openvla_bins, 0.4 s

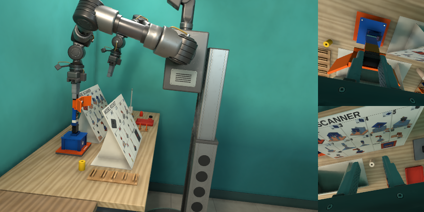R -310 -196 1518, -31 93 22, 3 -22 97, 42. L -408 -51 1183, -11 97 23, 3 -22 97, 27. Base. Camera 546, 10 -97 -23

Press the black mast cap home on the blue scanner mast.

128 128 128 128 128 128 97 128 129 127 128 130 127 0 128 128 128
